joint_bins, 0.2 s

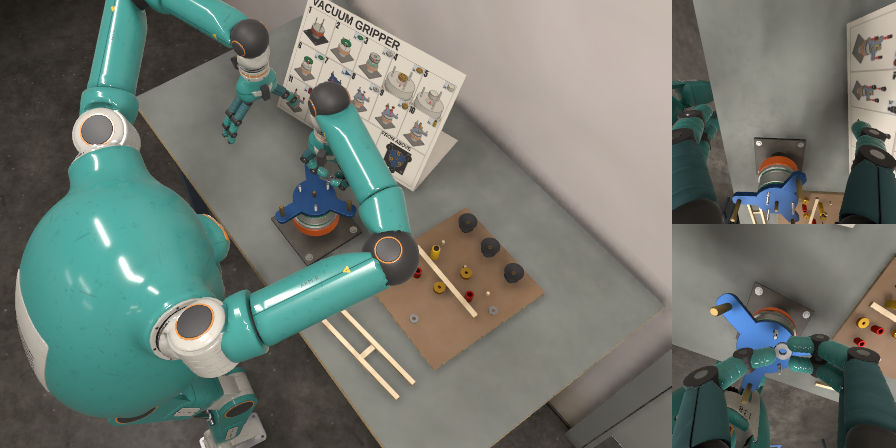R joints 118 41 -66 98 -76 100 -39, 435 -1 170, 0 -1 -100, 56 -83 1, 11, tips 0 -17 130, 12 11 131, -12 11 130. L joints 120 84 -77 125 -67 91 73, 384 218 164, -1 0 -100, 100 9 -1, 126, tips 0 84 140, 12 -83 141, -12 -83 141. Torso joints 425. Base. Camera 63 -672 1284, 25 44 -86, 87 -50 0

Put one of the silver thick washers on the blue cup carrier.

124 123 125 129 122 123 128 0 128 128 128 128 128 128 128 128 128 128 128 128 128 128 128 128 255 128 128 128 128 128 128 128 128 128 128 128 128 128
